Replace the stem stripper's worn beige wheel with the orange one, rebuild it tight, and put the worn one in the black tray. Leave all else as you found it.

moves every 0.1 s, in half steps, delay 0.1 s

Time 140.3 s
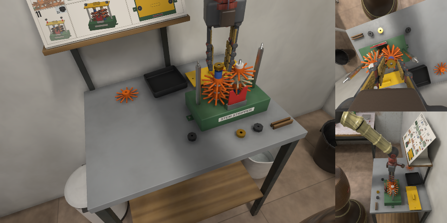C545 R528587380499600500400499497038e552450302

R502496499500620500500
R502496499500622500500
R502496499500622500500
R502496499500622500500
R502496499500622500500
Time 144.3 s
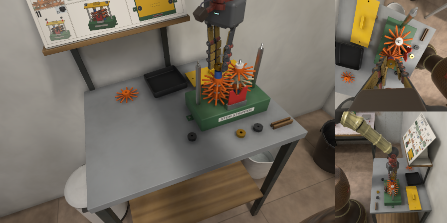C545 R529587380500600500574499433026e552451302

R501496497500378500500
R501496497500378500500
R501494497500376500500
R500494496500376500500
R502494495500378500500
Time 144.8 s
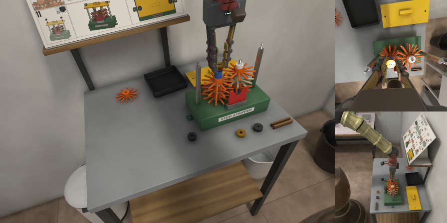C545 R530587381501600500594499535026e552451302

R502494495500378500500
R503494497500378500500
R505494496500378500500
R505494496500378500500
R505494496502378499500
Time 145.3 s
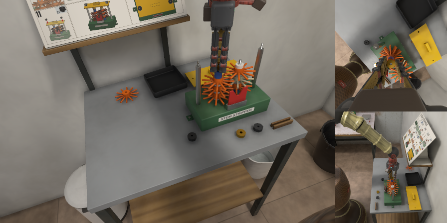C545 R529587381500600501513499599026e552451302

R505494496502378499500
R503496497502376499500
R505494496502376499500
R506494498502378499500
R506494498502378499500
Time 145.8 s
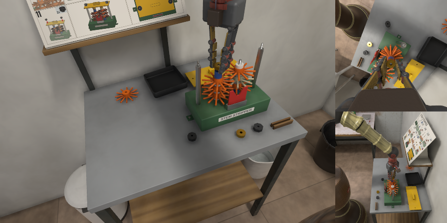C545 R528587381499600501418499557026e552451301

R504494499502386499515
R504494499502426499512
R504494499500470500500
hold
hold
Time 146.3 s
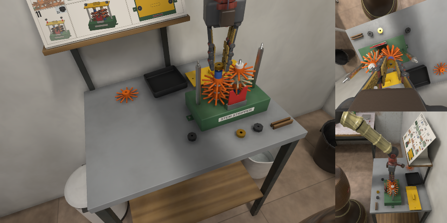C545 R528587380499600500400499495026e552451302

hold
hold
hold
hold
R502498499
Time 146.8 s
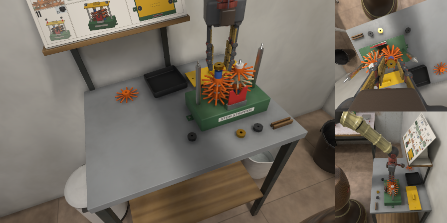C545 R528587380499600500400499495038e552451301

hold
hold
R503496497500548500500
R503496497500596500500
R504496499500620500500
R504496499500622500500
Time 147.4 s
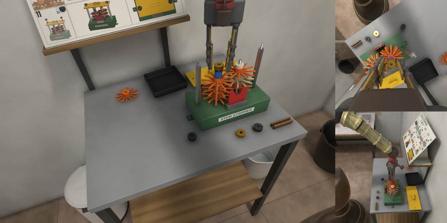C545 R528587381499600500404499527038e552451301

R504498499500624500500
R501498497500624500500
R501498497500622500500
R502496499500622500500
R502496499500622500500
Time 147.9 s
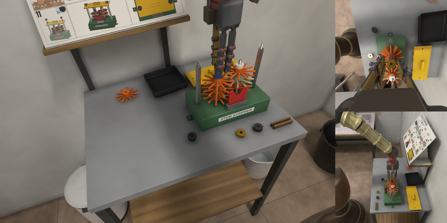C545 R529587381500600501480499598038e552451301

R504496499500622500500
R503498497500622500500
R504496499501622502500
R502496499501622502500
R504496499500622500500
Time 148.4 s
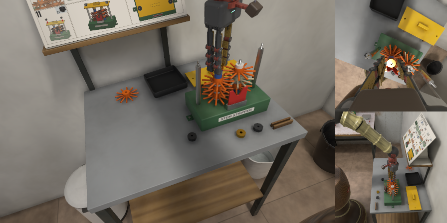C545 R530587380501600501577499563038e552451301

R503498497500622500500
R501498497500622500500
R501498497501622502500
R502498499501622502500
R504496499501622502500
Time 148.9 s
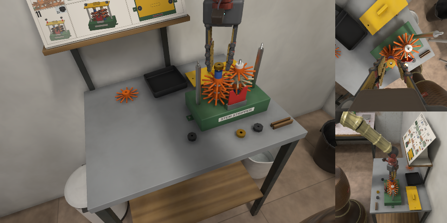C545 R529587380501600500592499461038e552451301

R504496499498622501500
R502496499498622501500
R502496499500622500500
R502496499502622499500
R503496497501614502479
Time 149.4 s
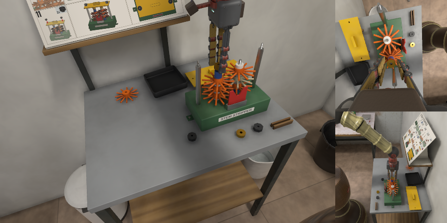C545 R529587380500600499508499400038e552451302

R503498497501574502500
R504498499500530500500
hold
hold
hold
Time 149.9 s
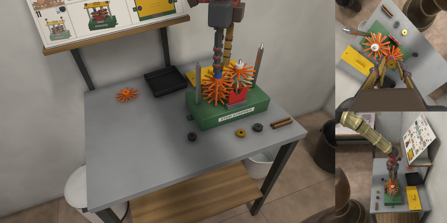C545 R528587380500600500454500411032e552451302

hold
hold
hold
hold
R502496499500492500500
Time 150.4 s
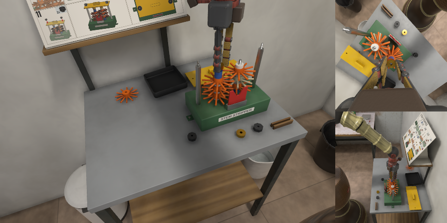C545 R528587380500600500455499411026e552451302

R502496499500452500500
R502496499500408500500
R501496497500384500500
R501496497500378500500
R503496497500376500500
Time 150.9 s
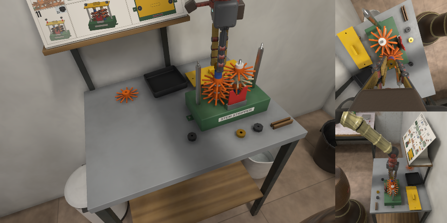C545 R529587380500600500507500400026e552451301

R503496497500378500500
R503494497500378500500
R503494497500378500500
R503494497500378500500
R503496497500378500500
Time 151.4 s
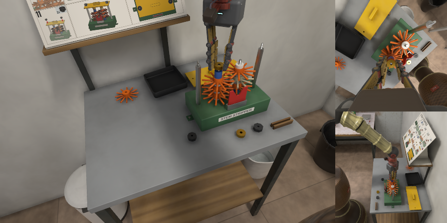C545 R529587380500600500592500460026e552451301

R505496496500378500500
R505494496500376500500
R505494496500376500500
R505494496499378498500
R505494496501378497500
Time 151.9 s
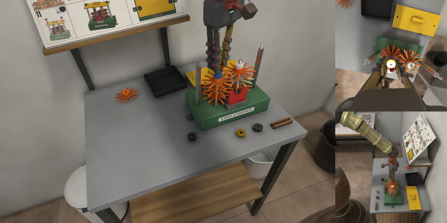C545 R529587381500600500578500563026e552451301

R505494496502378499500
R505494496502378499500
R506494498502378499500
R506494498502376499500
R506494498502376499500
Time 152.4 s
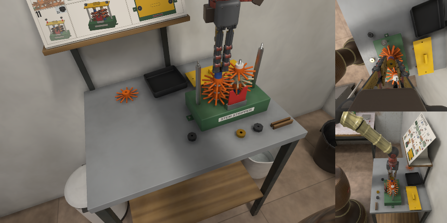C545 R529587381499600500480499598026e552451301

R506494498502378499500
R506494498502378499500
R506494498502378499500
R504494499502386499514
R504494499502426499512
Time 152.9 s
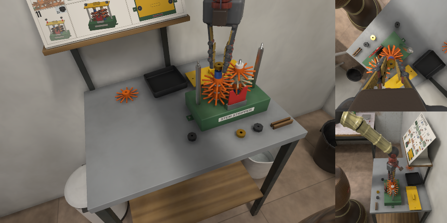C545 R528587381499600500404499528026e552451301

R504494499502470499500
hold
hold
hold
hold
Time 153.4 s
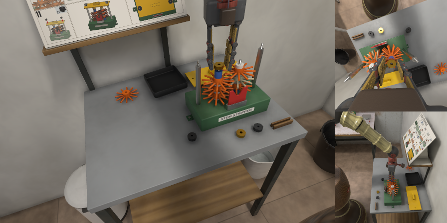C545 R528586380500600501400500495038e552451301

hold
hold
R504498499501548502500
R504498499501596502500
R501496497501620502500
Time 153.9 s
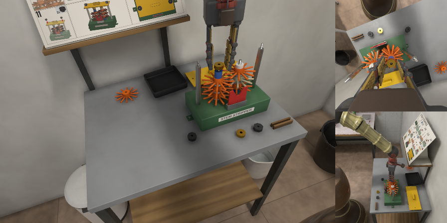C545 R528587381500600501400500506038e552451301

R499496498500622500500
R501496497498622501500
R504496499498622501500
R504496500500624500500
R503496501500624500500
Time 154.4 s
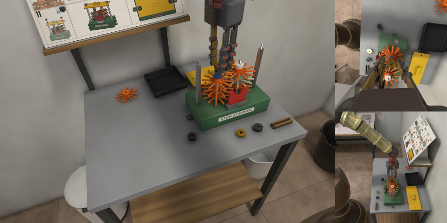C545 R529586381500600501458499591038e552451301

R502496499500622500500
R501498497500622500500
R503498497500622500500
R503496497501622502500
R504496499501622502500
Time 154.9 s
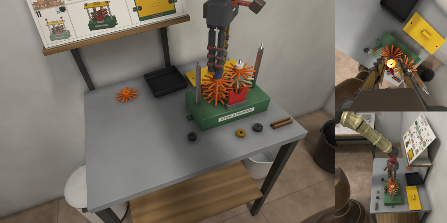C545 R529587381501600500562499578038e552451301

R502496499500622500500
R502498499500622500500
R502498499500622500500
R503498497500622500500
R503496497500622500500
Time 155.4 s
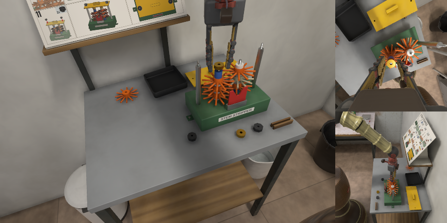C545 R530587380501600500598499481038e552451301

R501496497501622502500
R501496497501622502500
R503496497501622502500
R504498499500622500500
R504498499500622500500
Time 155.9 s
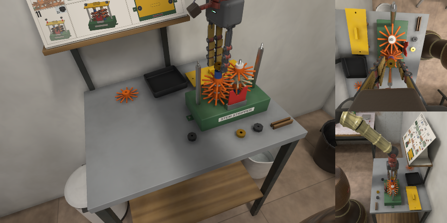C545 R529587379500600500529500404038e552451301

R502496499500614500479
R502496499501574502500
R502496499501530502500
hold
hold
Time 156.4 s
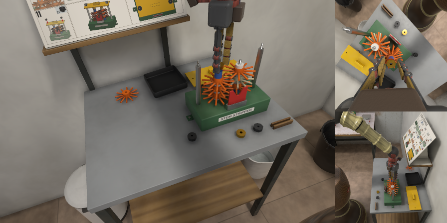C545 R528587380499600500454500411038e552451301

hold
hold
hold
hold
hold
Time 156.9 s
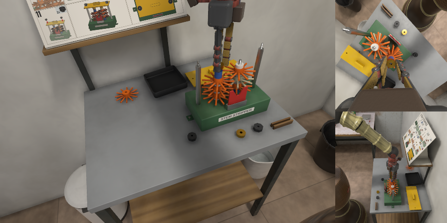C545 R528587379499600500455499411027e552451301

R504496499500492500500
R504496499500452500500
R504496499500408500500
R502496499502384499500
R502494499502380499500
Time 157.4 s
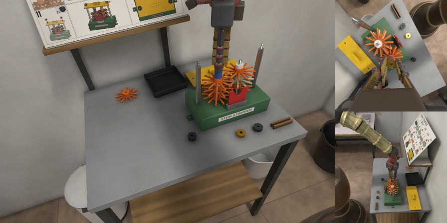C545 R528587379499600499485499401026e552451301

R502494499500380500500
R502494499500380500500
R502494499500378500500
R502494499500378500500
R501494497500378500500
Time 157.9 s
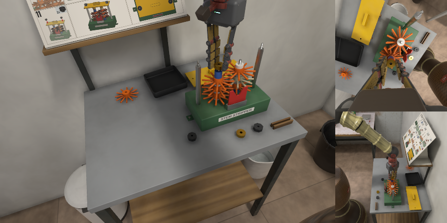C545 R529587380500600500580500440026e552451301

R501494497500380500500
R501492497500380500500
R501492497500378500500
R501492497500378500500
R501492497500378500500
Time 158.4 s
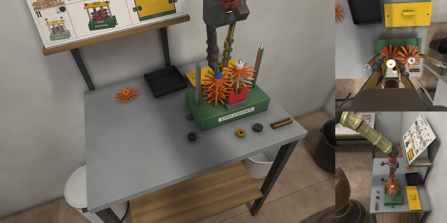C545 R530587381500600500591500542026e552451301

R503490497500380500500
R503490497502380499500
R503490497502378499500
R503490497500378500500
R503488497500378500500
